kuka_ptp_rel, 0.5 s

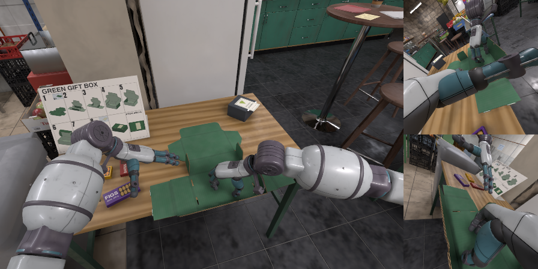R joints 60 35 -63 105 43 -56 14, 648 3 805, 1 1 -100, 68 74 2, 56, tips 22 21 154, 30 96 154, 6 100 156. L joints 60 39 -34 79 80 -82 -61, 749 284 868, -1 5 -100, -19 98 5, 119, tips 155 -3 40, 38 -177 120, 6 -190 125. Torso joints 508. Base. Camera 244 205 1505, 71 -20 -68, -28 -96 -1

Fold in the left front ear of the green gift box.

R: PTP_REL {A1 8.58, A2 -2.09, A3 -3.46, A4 -12.65, A5 24.29, A6 3.54, A7 -30.47}
R: GRIP(55.3)
R: SET_thumb({thumb_x 0.3, thumb_y -2.3, thumb_z -0.2})
R: SET_middle({middle_x 0.2, middle_y -3.8, middle_z -1.9})
L: PTP_REL {A1 -14.61, A2 12.11, A3 5.97, A4 23.35, A5 -1.22, A6 6.62, A7 18.14}
